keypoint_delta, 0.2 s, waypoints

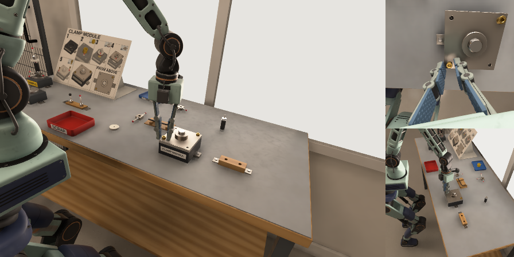R -53 389 637, 0 100 0, 99 0 -11, 21. Base. Camera 468, 5 49 87, 99 -11 0

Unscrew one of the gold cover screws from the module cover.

R500500500522501504478501498 B500500500
